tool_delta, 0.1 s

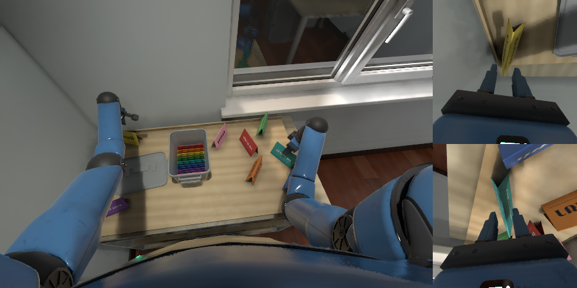R 351 754 452, -11 99 13, -74 0 -67, 34. L -482 712 564, -27 94 19, -26 12 -96, 34. Base. Camera 854, 0 84 54, 100 0 0

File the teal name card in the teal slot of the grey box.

R502501507500500500500 L500500500 B500500500
